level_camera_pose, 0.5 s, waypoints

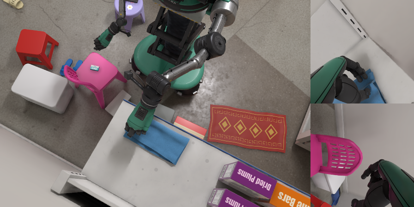R -333 1612 854, -77 61 17, -22 1 -98, 34, tips 15 13 125, 15 80 126, 7 43 74, -10 40 66, -21 39 60. L -54 1025 212, -6 99 -11, 53 12 84, 20, tips 15 -29 125, 24 -64 126, 7 -65 125, -10 -40 66, -21 -39 59. Camera 2189, 2 96 28, 100 -2 0
R417903463423561517478501402034t500500500i500500500m500500500r500500500l500500500 L486756303494599489553512584020t500500500i500500500m500500500r500500500l500500500

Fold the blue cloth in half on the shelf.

Ri500501500 L490751300481593468548538579021r500499500l500500499
